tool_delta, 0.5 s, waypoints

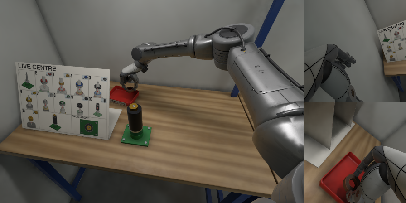R -120 474 641, 0 100 0, -98 0 18, 22, tips 14 24 134, 16 76 135, 7 49 68, -11 46 60. L -629 54 116, 0 100 0, 34 0 -94, 104, tips 9 10 133, 25 -112 135, 7 -113 135, -11 -113 131. Base. Head -20 41. Camera 555, 0 66 75, 100 0 0

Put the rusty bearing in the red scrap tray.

R500500500500500500485t501521495i503480495m500499500r500500500 L500500500500500500500 B506503500
